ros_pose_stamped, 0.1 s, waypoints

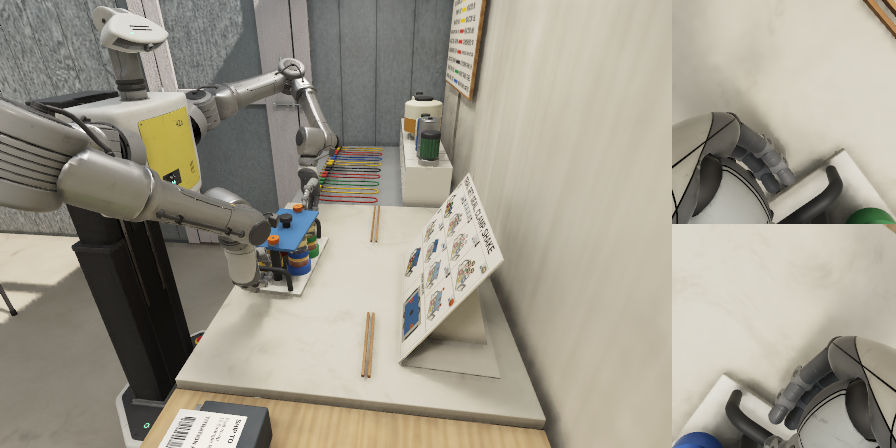R 408 -171 94, 7 83 -55, -5 -55 -84, 13, tips 17 39 132, 24 65 134, 6 70 134, -11 71 131. L 436 166 92, -8 -84 -54, -5 -54 84, 50, tips 13 -17 134, 25 -82 136, 6 -85 135, -11 -83 131. Base. Camera 686 -865 583, -13 88 -46, 99 14 -2
right_pose: {position: {x: 0.4077, y: -0.1713, z: 0.0942}, orientation: {x: -0.879, y: 0.038, z: -0.020, w: 0.475}}
right_gripper: {position: 0.0127}
right_thumb: {thumb_x: 0.0168, thumb_y: 0.0387, thumb_z: 0.1320}
right_index: {index_x: 0.0240, index_y: 0.0652, index_z: 0.1344}
right_middle: {middle_x: 0.0063, middle_y: 0.0701, middle_z: 0.1344}
right_ring: {ring_x: -0.0111, ring_y: 0.0714, ring_z: 0.1312}
left_pose: {position: {x: 0.4360, y: 0.1656, z: 0.0923}, orientation: {x: 0.877, y: -0.038, z: -0.023, w: 0.478}}
left_gripper: {position: 0.0503}
left_thumb: {thumb_x: 0.0131, thumb_y: -0.0171, thumb_z: 0.1340}
left_index: {index_x: 0.0249, index_y: -0.0824, index_z: 0.1357}
left_middle: {middle_x: 0.0062, middle_y: -0.0848, middle_z: 0.1355}
left_ring: {ring_x: -0.0114, ring_y: -0.0834, ring_z: 0.1312}
base: {forward: 0.0000, left: 0.0000, turn_left: 0.000}

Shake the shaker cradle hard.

right_pose: {position: {x: 0.4091, y: -0.1584, z: 0.0816}, orientation: {x: -0.882, y: 0.036, z: -0.019, w: 0.470}}
right_gripper: {position: 0.0231}
right_thumb: {thumb_x: 0.0155, thumb_y: 0.0309, thumb_z: 0.1337}
right_index: {index_x: 0.0245, index_y: 0.0706, index_z: 0.1352}
right_middle: {middle_x: 0.0063, middle_y: 0.0706, middle_z: 0.1351}
right_ring: {ring_x: -0.0112, ring_y: 0.0716, ring_z: 0.1312}
left_pose: {position: {x: 0.4348, y: 0.1512, z: 0.0800}, orientation: {x: 0.880, y: -0.040, z: -0.022, w: 0.472}}
left_gripper: {position: 0.0283}
left_thumb: {thumb_x: 0.0146, thumb_y: -0.0291, thumb_z: 0.1339}
left_index: {index_x: 0.0249, index_y: -0.0729, index_z: 0.1357}
left_middle: {middle_x: 0.0068, middle_y: -0.0704, middle_z: 0.1354}
left_ring: {ring_x: -0.0114, ring_y: -0.0749, ring_z: 0.1312}
base: {forward: -0.0002, left: 0.0000, turn_left: 0.000}
